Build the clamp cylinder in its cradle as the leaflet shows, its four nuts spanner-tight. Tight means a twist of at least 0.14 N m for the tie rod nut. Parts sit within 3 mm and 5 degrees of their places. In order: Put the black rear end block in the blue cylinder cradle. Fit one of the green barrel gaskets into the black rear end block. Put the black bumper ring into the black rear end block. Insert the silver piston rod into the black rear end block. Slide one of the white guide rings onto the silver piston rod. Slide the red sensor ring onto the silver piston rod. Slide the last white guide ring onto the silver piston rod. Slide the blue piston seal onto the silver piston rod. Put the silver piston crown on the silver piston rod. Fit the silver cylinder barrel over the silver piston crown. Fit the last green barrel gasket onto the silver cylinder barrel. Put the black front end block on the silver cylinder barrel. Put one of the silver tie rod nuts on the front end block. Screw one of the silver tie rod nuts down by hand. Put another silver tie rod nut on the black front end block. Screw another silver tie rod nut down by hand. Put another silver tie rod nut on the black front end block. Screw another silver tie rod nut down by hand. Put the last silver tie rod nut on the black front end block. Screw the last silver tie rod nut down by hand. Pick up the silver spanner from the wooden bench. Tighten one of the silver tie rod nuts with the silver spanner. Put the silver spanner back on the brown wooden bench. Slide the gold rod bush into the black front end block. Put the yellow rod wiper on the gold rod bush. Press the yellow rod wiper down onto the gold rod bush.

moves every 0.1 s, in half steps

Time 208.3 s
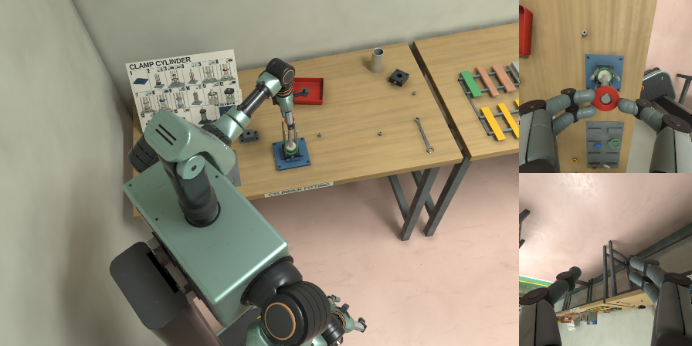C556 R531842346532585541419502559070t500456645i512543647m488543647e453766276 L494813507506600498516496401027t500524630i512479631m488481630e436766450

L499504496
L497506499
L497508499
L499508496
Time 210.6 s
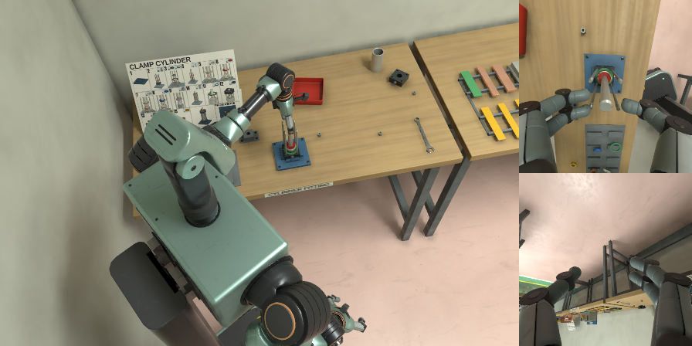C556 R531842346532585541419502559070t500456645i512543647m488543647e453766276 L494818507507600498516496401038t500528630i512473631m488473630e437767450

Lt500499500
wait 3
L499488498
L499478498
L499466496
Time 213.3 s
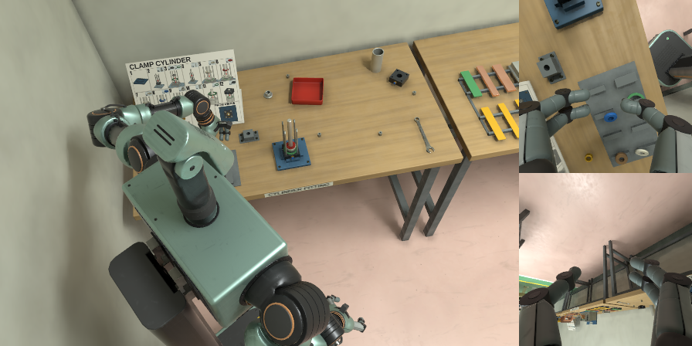C556 R531842346532585541419502559070t500456645i512543647m488543647e454767276 L433832497520598495476500403038t500528630i512473631m488473630e368741451

L436530482502520493500
L435528483499520492500
L433530483499522492500
L430528482501524491500
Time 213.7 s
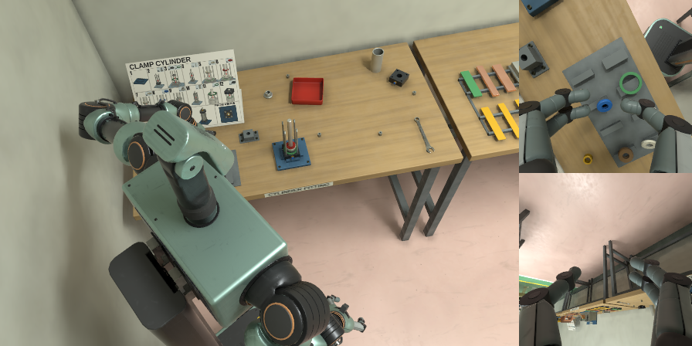C556 R531842346532585541419502559070t500456645i512543647m488543647e453767276 L417840494526596491460502408038t500528630i512473631m488473630e364733452

L431524479503524490500
L429520478503526490500
L428520476501528491500
L427518479501528491500
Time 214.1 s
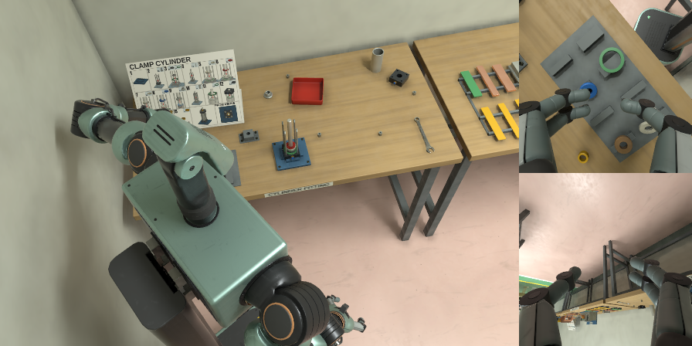C556 R531842346532585541419502559070t500456645i512543647m488543647e454767276 L402845490531594487444507417038t500528630i512473631m488473630e361730450

L430514480502528489500
L428514483502528489500
L432514481501526491500
L439514483502524493500
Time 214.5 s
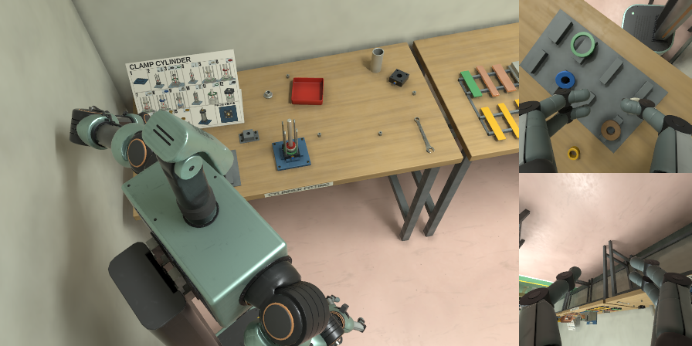C556 R531842346532585541419502559070t500456645i512543647m488543647e454767276 L387848487535592482430513430038t500528630i512473631m488473630e360734446

L443514484502524493500
L448512484502522493500
L452512485502518493500
L465516485501516496500
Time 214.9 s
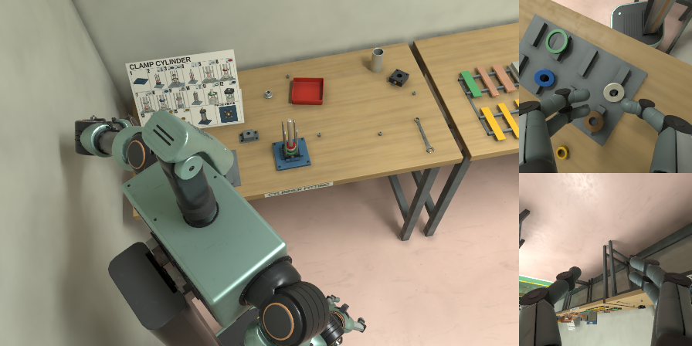C556 R531842346532585541419502559070t500456645i512543647m488543647e454767276 L376851484537590478421518441038t500528630i512473631m488473630e361740443

L480522486501512496500
L496526489
L505526490500502500500
L509518495
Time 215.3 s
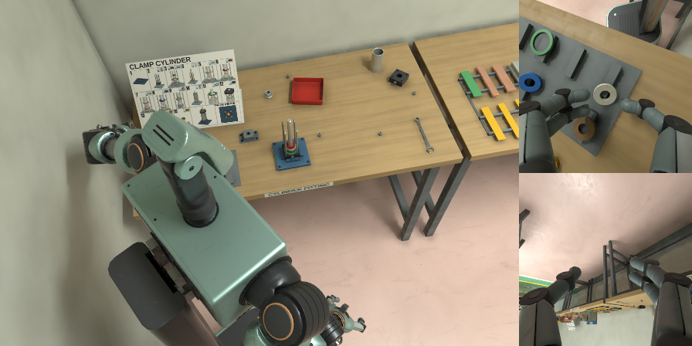C556 R531842346532585541419502559070t500456645i512543647m488543647e454767276 L375857482538590476419519444038t500528630i512473631m488473630e364748441

L509512497
L508506499
hold
hold
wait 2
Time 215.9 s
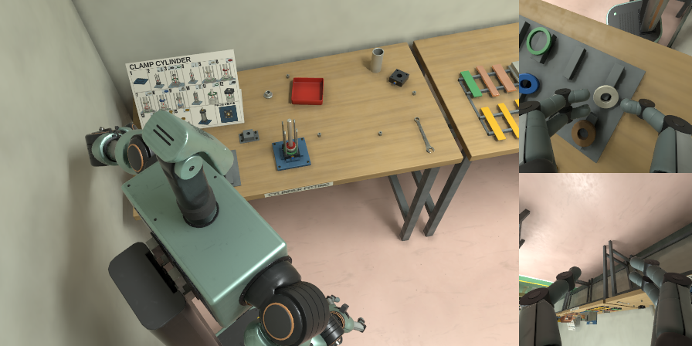C556 R531842346532585541419502559070t500456645i512543647m488543647e454767276 L376858482537590476419519444038t500528630i512473631m488473630e366750440

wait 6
L502500499
hold
L504504499499500498500
L506506498
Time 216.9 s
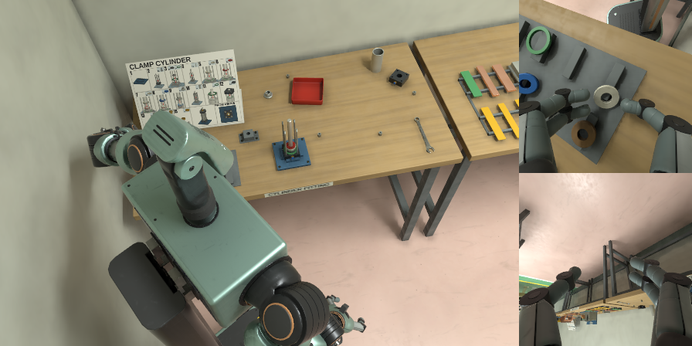C556 R531842346532585541419502559070t500456645i512543647m488543647e454767276 L376859482538589476419519444038t500528630i512473631m488473630e367751441

L505508496499500498500
L503508497499500498500
L503508497499500498500
L503506497499500498500
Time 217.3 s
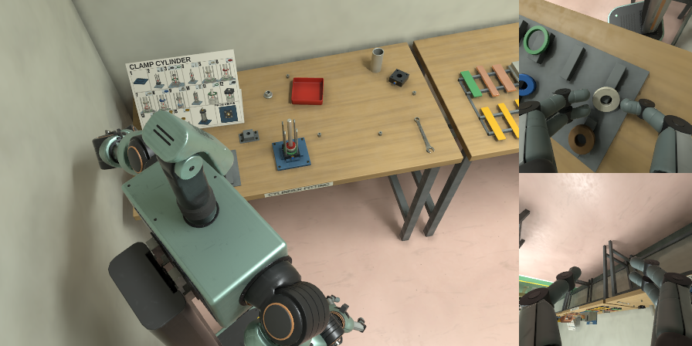C556 R531842346532585541419502559070t500456645i512543647m488543647e454767276 L377861481539589476420520444038t500528630i512473631m488473630e370754441

L504506499499500498500
L501504497
hold
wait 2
L502498499
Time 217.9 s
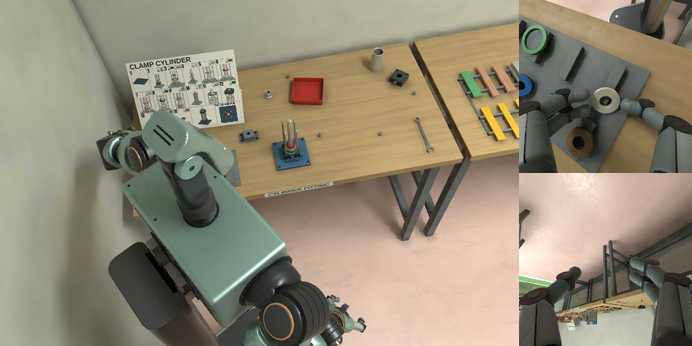C556 R531842346532585541419502559070t500456645i512543647m488543647e454767276 L377862481540588475420521444038t500528630i512473631m488473630e372756441

hold
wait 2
Lt500495500i500505500m500508500
Lm500510500
Li500505500m500505500
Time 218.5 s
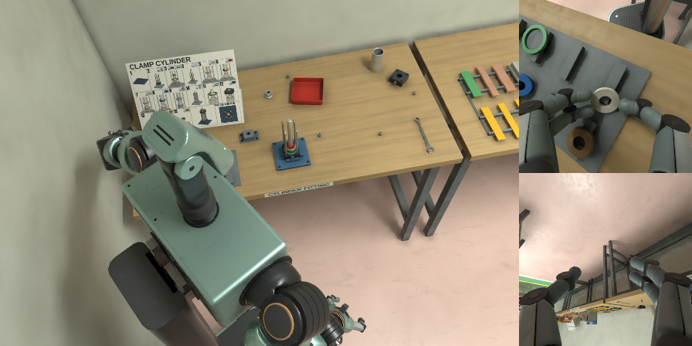C556 R531842346532585541419502559070t500456645i512543647m488543647e454767276 L377862481540588475420521444031t500525630i512476631m488478631e372756442

Lt500502500i500505500m500501500
Li500502500m500500499
Lt500500499i500502499m500502499
Lt500497499i500502499m500504499
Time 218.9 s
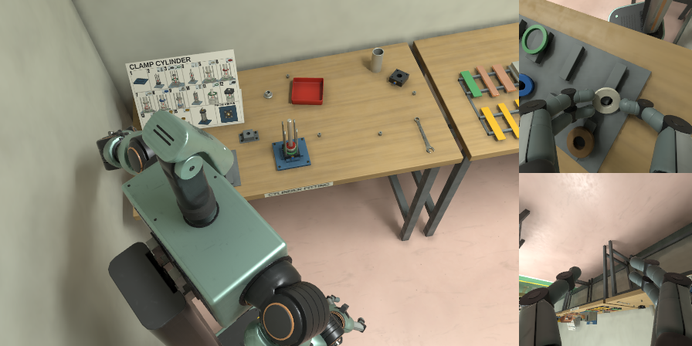C556 R531842346532585541419502559070t500456645i512543647m488543647e454767276 L377862481540588475420521444030t500526630i512479631m488479630e372756442

hold
hold
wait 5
L499490498
L497482499
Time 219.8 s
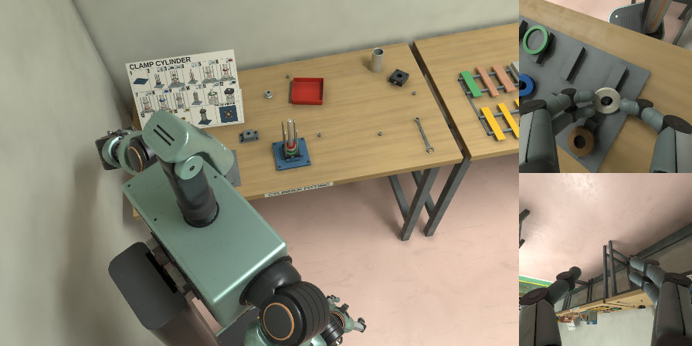C556 R531842346532585541419502559070t500456645i512543647m488543647e454767276 L377861481540588475420520444030t500526630i512479631m488479631e371755441

L498472501t500496498
L504466505501496502500
L522468507499490504500
L541472509498484507500i500502499m500504498
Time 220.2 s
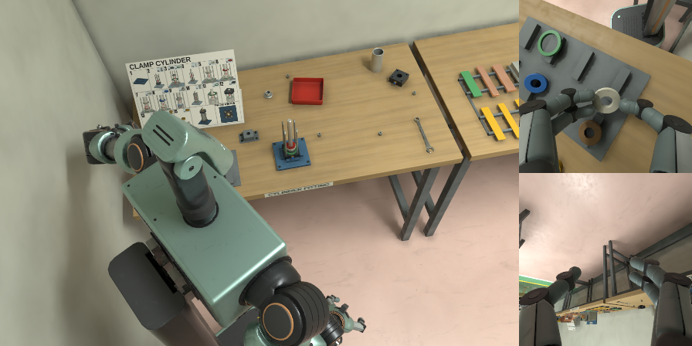C556 R530842346532585541419502559070t500456645i512543647m488543647e454767276 L378856483539589477421519441030t500526630i512479631m488479631e365748441

L555476512499478509500
L562476514500476511500
L565474516500474511500
L568468519500472513500m500505498
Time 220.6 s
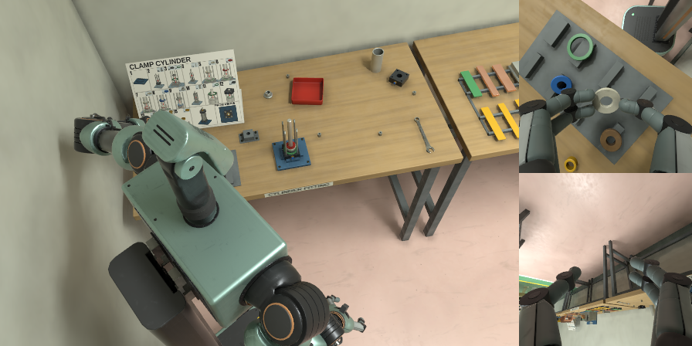C556 R531842346532585541419502559070t500456645i512543647m488543647e454767276 L392850486535592483433512427030t500526630i512479631m488479631e360739444

L568468519500472513500
L569470521500472511500
L567472523500474511500
L569472522498474511500
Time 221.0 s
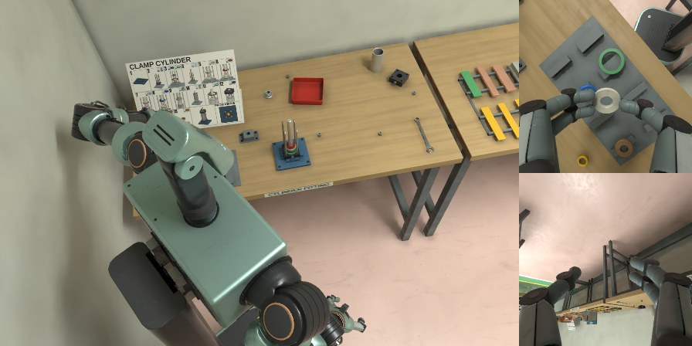C556 R531842346532585541419502559070t500456645i512543647m488543647e454767276 L406844491529595489447507415030t500526630i512479631m488479631e361732449

L571470522500474513500
L568470519500474511500
L565468517500476511500
L565466516500476511500
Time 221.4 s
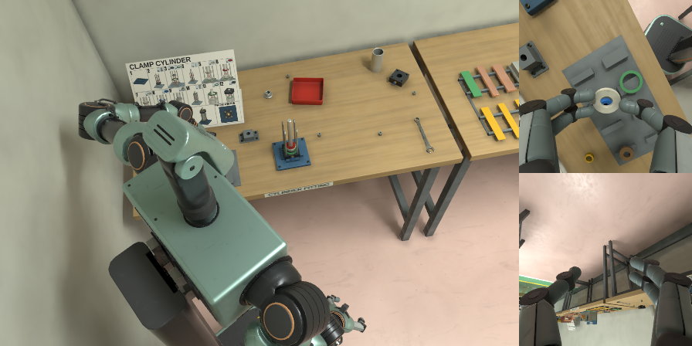C556 R531842346532585541419502559070t500456645i512543647m488543647e454767276 L420838495523597493463502407030t500526630i512479631m488479631e364733451

L566462513500478511500
L567460510499480509500
L565460511499480509500
L565456511501482508500
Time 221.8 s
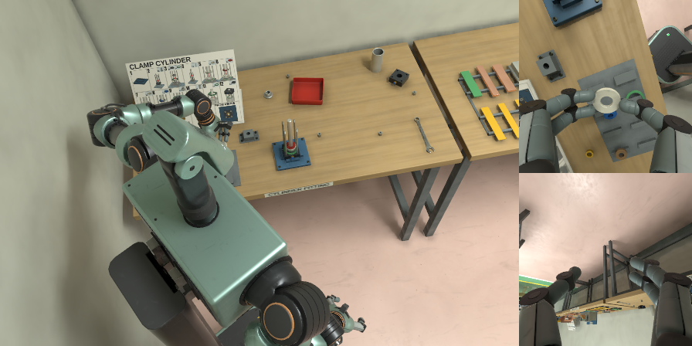C556 R531842346532585541419502559070t500456645i512543647m488543647e454767276 L434830497517598496477500403030t500526630i512479630m488479631e369740452

L563458510501484508500
L562460508501484508500
L564460507500484506500
L561458506500484506500
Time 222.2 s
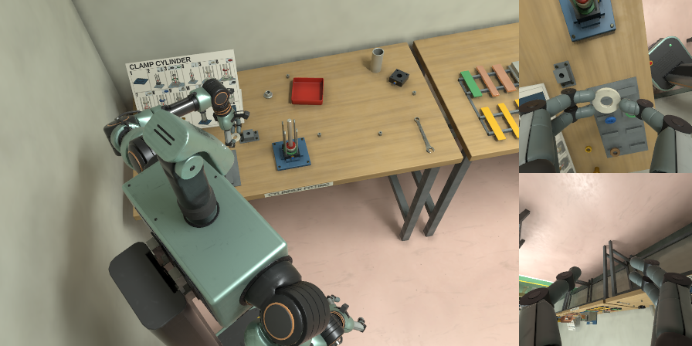C556 R531842346532585541419502559070t500456645i512543647m488543647e453767276 L447822500512599498488499401030t500526630i512479630m488479631e378751451

L563458505498484507500
L565458505499484509500
L565458505501484508500
L565458505501484508500
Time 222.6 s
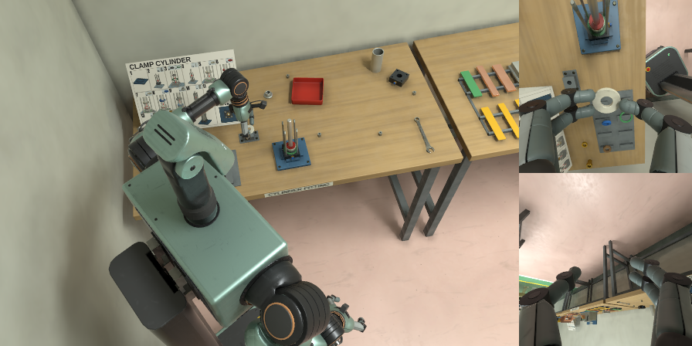C556 R531842346532585541419502559070t500456645i512543647m488543647e453767276 L459814501507600498499498400029t500526630i512479630m488479631e393762452

L563460504500484506500
L563464504500486506500
L561472506500488506500
L567478509500490506500
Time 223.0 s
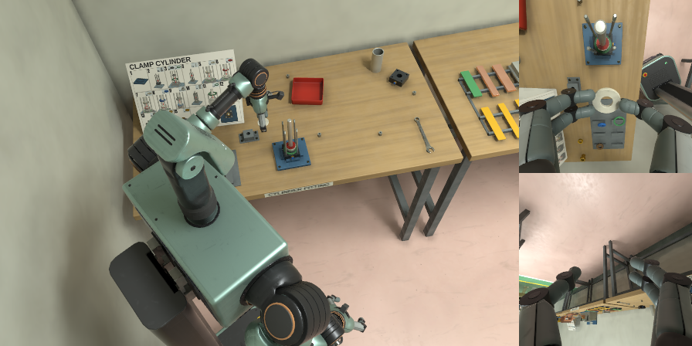C556 R531842346532585541419502559070t500456645i512543647m488543647e453767276 L474807503502600498511498401029t500526630i512479630m488479631e412767452

L566488513499492504500
L564496514501494504500
L556500510
L549500506503498501500
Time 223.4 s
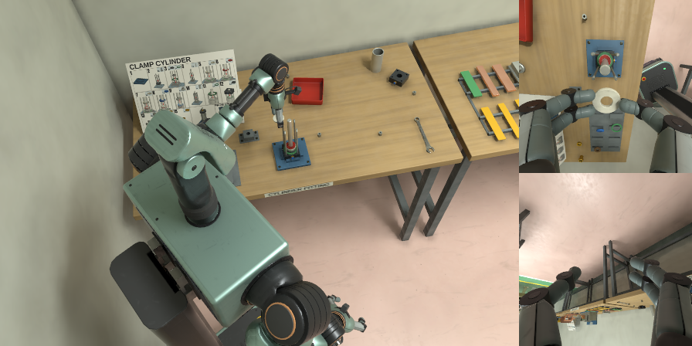C556 R531842346532585541419502559070t500456645i512543647m488543647e453767276 L487807505500600498514498401029t500526630i512479630m488479631e431767451

L542498504500496500500
L537496504500496500500
L529502503
L516510503
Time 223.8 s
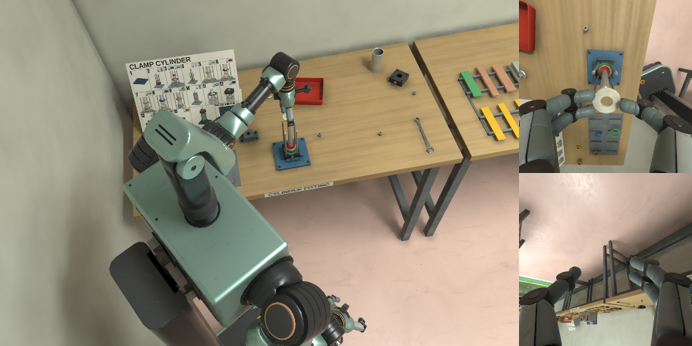C556 R531842346532585541419502559070t500456645i512543647m488543647e453766276 L494807506500600498516498401029t500526630i512479630m488479631e440764451

L506516500
L502514499
hold
hold
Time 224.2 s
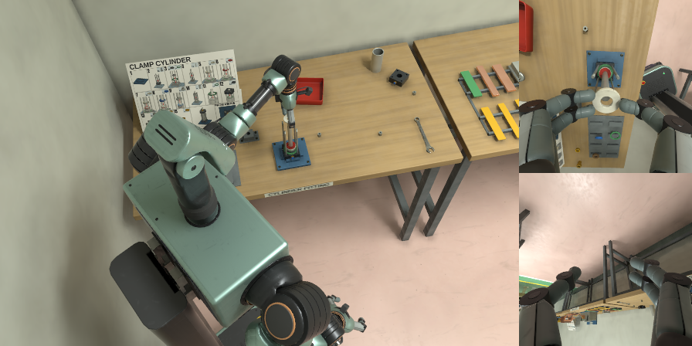C556 R531842346532585541419502559070t500456645i512543647m488543647e453766276 L495810507500600498516498401029t500526630i512479630m488479631e441764451

L499498498
hold
Lt500496499i500501500m500505497
hold
hold
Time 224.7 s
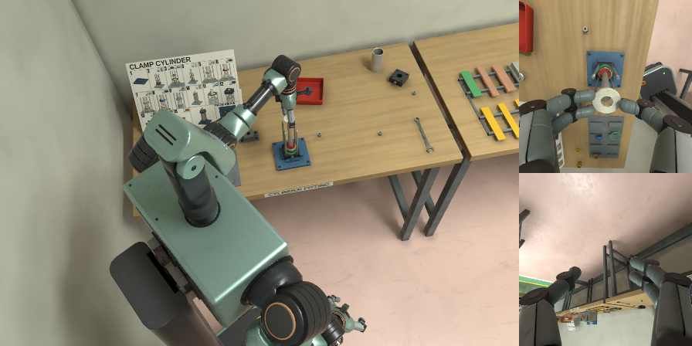C556 R531842346532585541419502559070t500456645i512543647m488543647e453766276 L495810507500600498516498401029t500526630i512479631m488479631e441764451

hold
hold
L497498497501500502500
hold
hold
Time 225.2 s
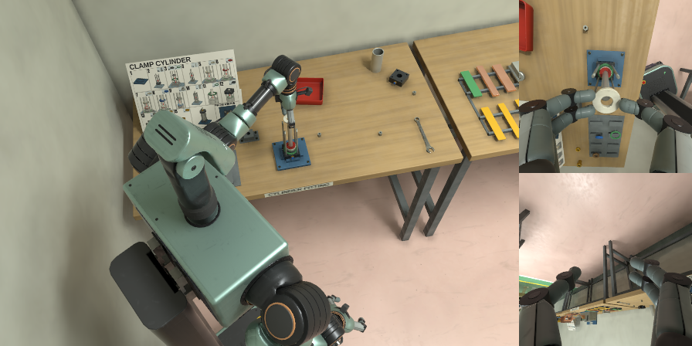C556 R531842346532585541419502559070t500456645i512543647m488543647e453766276 L494810507499600498516498401029t500526630i512479631m488479630e441765450

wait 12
L500498500497500499500
L501500502
L501500502496500501500
L502502499
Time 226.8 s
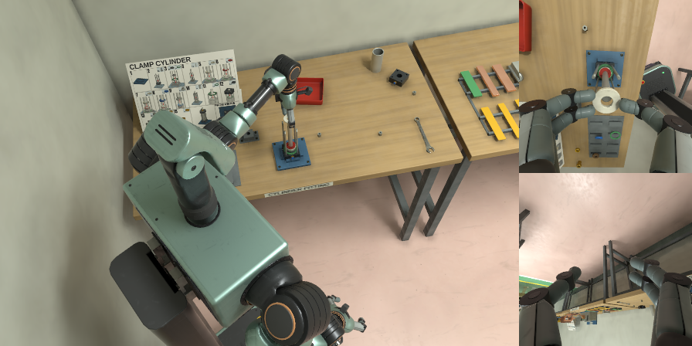C556 R531842346532585541419502559070t500456645i512543647m488543647e453766276 L495810507499600496516496401029t500526630i512479631m488479630e442763451

L501502497
L499504496
L499504496
L499506498
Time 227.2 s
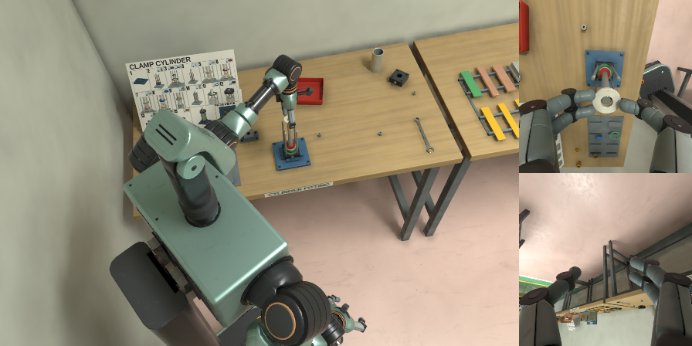C556 R531842346532585541419502559070t500456645i512543647m488543647e453766276 L495812507499600496516496401029t500526630i512479631m488479630e442763451

L499506498
L499506498
L499508496
L499510496
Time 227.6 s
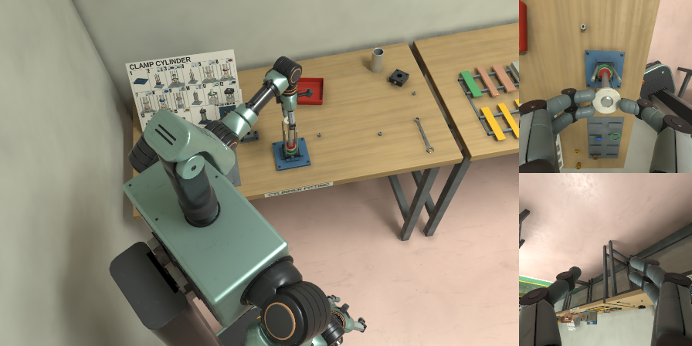C556 R531842346532585541419502559070t500456645i512543647m488543647e453766276 L495813507499600496516496401029t500526630i512479631m488479630e443764451

L499510496
L499508496
L501508497
L501510497
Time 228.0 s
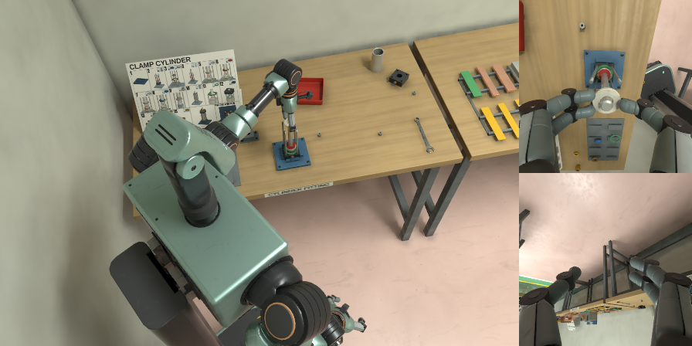C556 R531842346532585541419502559070t500456645i512543647m488543647e453766276 L495816507499600496516496401029t500526630i512479631m488479630e443764450

L499508498
L497506497
hold
hold
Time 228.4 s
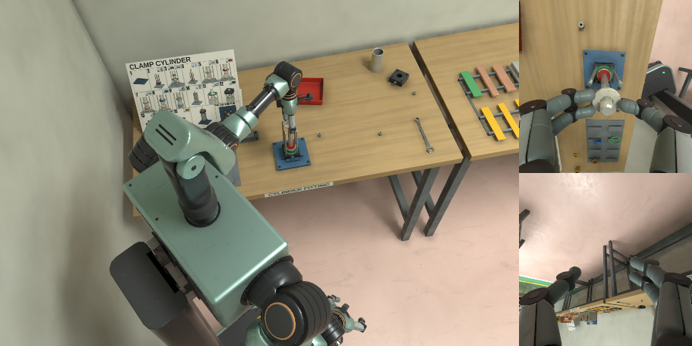C556 R531842346532585541419502559070t500456645i512543647m488543647e453766276 L495818507499600496516496401029t500526630i512479631m488479630e443764450

L499498498
hold
Lt500498499m500502499
Lt500500501i500501500m500501500
Lt500502500i500498500m500498500
Lt500503500i500497500m500497500
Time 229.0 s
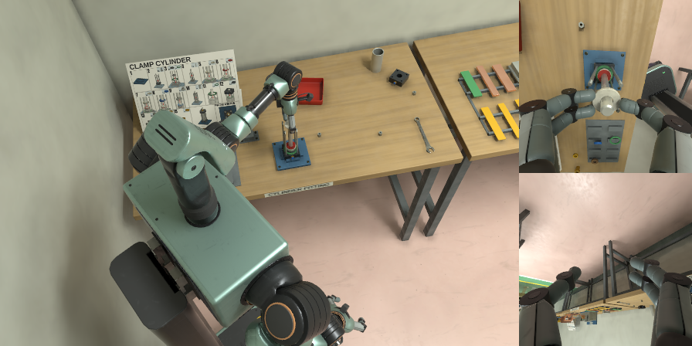C556 R531842346532585541419502559070t500456645i512543647m488543647e453766276 L495818507499600496516496401030t500526631i512479631m488479630e443764450

Lt500505499i500495500m500495500
Li500494500m500494500
Lt500501500
Lt500499500
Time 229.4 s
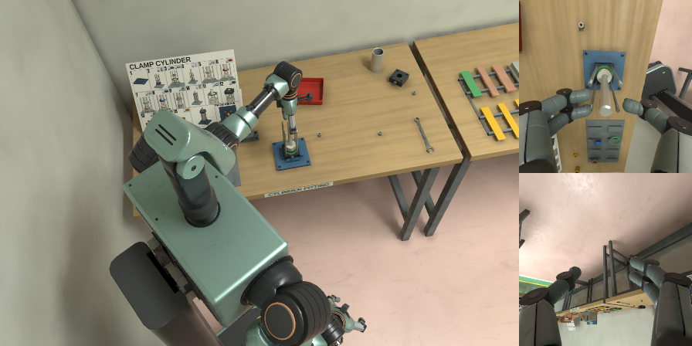C556 R531842346532585541419502559070t500456645i512543647m488543647e453766276 L495818507499600496516496401040t500531630i512474631m488473631e443764450

hold
hold
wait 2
L499488498
L499478496
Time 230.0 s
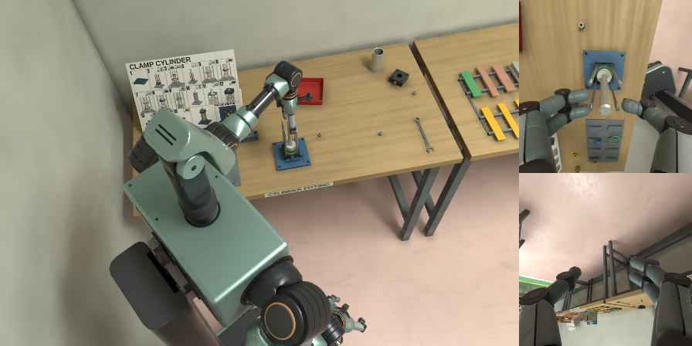C556 R531842346532585541419502559070t500456645i512543647m488543647e453766276 L495816507499600496516496401040t500529630i512472631m488472631e443764450

L497466499
L493458498
L482452496499500498500
L467456490
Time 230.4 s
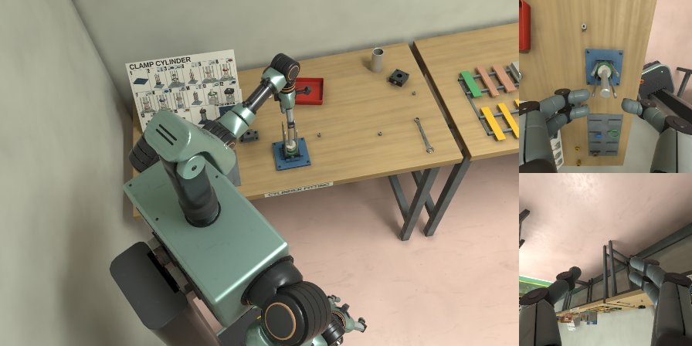C556 R531842346532585541419502559070t500456645i512543647m488543647e453766276 L493808506499600496516496401040t500529630i512472631m488472631e441764451

L447476489501500497500
L432498488
L424514488501500496500
L424520488501500496500
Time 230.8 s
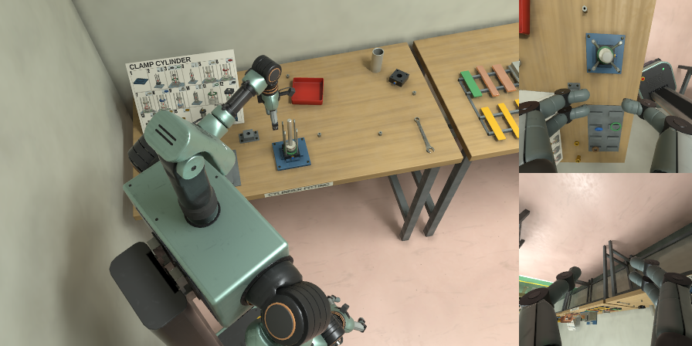C556 R531842346532585541419502559070t500456645i512543647m488543647e453766276 L479808505502600497516497401040t500529630i512472631m488472631e425767452

L426528490500500494500
L428536489502500493500
L430540488501500491500
L434540487503500490500
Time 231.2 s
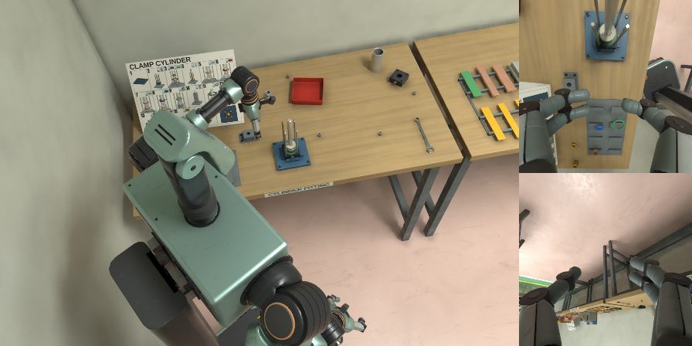C556 R531842346532585541419502559070t500456645i512543647m488543647e454767276 L464816503507600498516497401040t500529630i512472631m488472631e404766451

L435542491503500490500
L438544492503502490500
L436546493503502490500
L435544491503500490500
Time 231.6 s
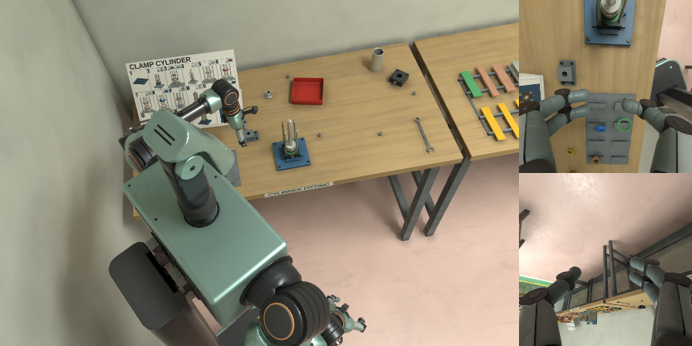C556 R531842346532585541419502559070t500456645i512543647m488543647e454767276 L451826502514599500515498401040t500529630i512472631m488472631e386760449

L433544490503500490500
L435544489502500489500
L433546490504500488500
L433546491504502486500
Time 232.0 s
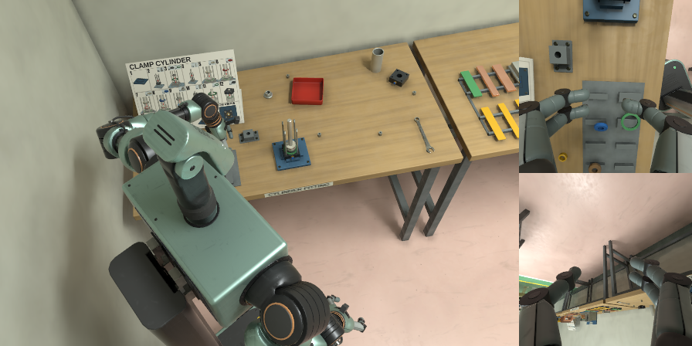C556 R531842346532585541419502559070t500456645i512543647m488543647e454767276 L439835500520598502515499401040t500529630i512472631m488472631e373750448

L433542490505502485500
L429540491505502483500
L431538490506502481500
L433534491506500481500
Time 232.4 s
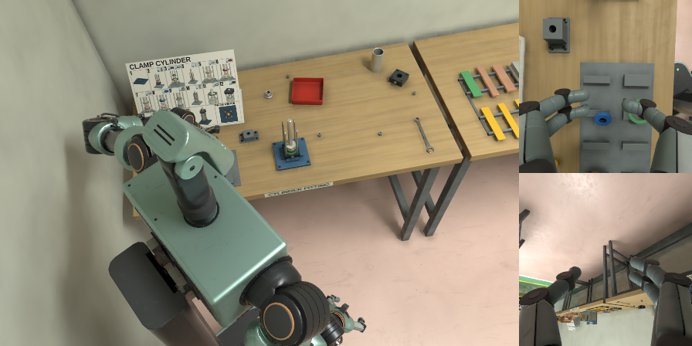C556 R531842346532585541419502559070t500456645i512543647m488543647e454767276 L423845499534594505513501401040t500529630i512472631m488472631e365743446

L437526490506500481500
L441522489506500481500
L447520489505502483500
L454520489505502485500
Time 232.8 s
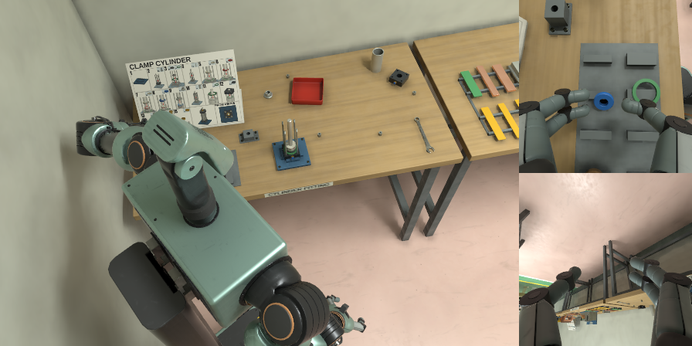C556 R531842346532585541419502559070t500456645i512543647m488543647e454767276 L411850497545589508513503401040t500529630i512472631m488472631e361741443

L466524493504500488500
L477528495503500490500
L497526499502500493500
L511522500
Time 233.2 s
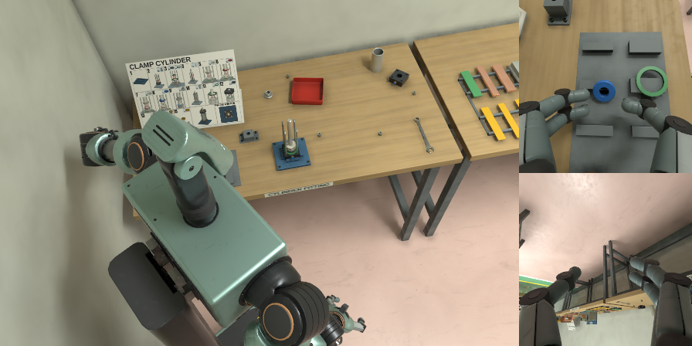C556 R530842346532585541419502559070t500456645i512543647m488543647e454767276 L407856497551585510513504401040t500529630i512472631m488472631e363747439

L515518501
L511512500
hold
L502500499
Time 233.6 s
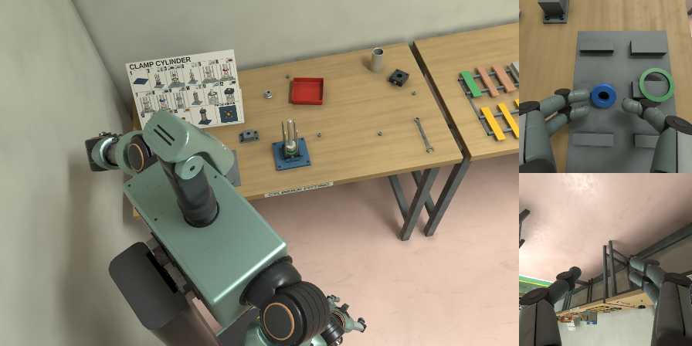C556 R531842346532585541419502559070t500456645i512543647m488543647e454767276 L409858497551585510513504401040t500529630i512472631m488472631e365752437

hold
hold
hold
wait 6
L504498499
